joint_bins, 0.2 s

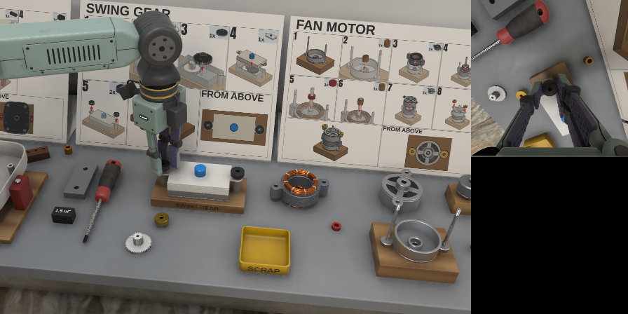R joints -8 111 94 85 69 89 -128, 684 -331 79, 0 0 -100, 79 -62 0, 24. Torso joints 578. Camera -65 -363 686, 78 -11 -62, -10 -99 5

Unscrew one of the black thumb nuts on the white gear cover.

128 132 132 128 124 125 64 81 128
